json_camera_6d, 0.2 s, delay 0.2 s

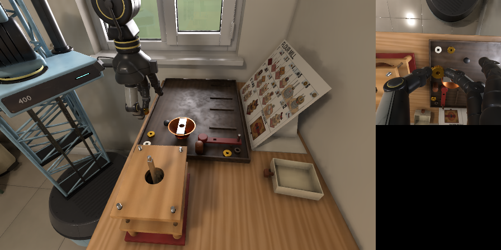R -140 -53 560, 3 75 66, 13 -66 74, 24, tips 0 -25 175, 30 94 176, 0 22 178, -30 102 174. Camera 1364, -3 -75 -66
{"arm": {"position": [-0.140, -0.053, 0.560], "rotation": [-0.992, -0.065, 0.112, 0.127, -0.658, 0.743], "gripper": 0.024, "thumb": [0.000, -0.025, 0.175], "index": [0.030, 0.094, 0.176], "middle": [0.000, 0.022, 0.178], "ring": [-0.030, 0.102, 0.174]}}

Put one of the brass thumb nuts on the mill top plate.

{"arm": {"position": [-0.137, -0.023, 0.498], "rotation": [-0.994, 0.093, -0.066, -0.111, -0.656, 0.746], "gripper": 0.009, "thumb": [0.000, -0.015, 0.172], "index": [0.030, 0.095, 0.176], "middle": [0.000, 0.006, 0.172], "ring": [-0.030, 0.109, 0.169]}}
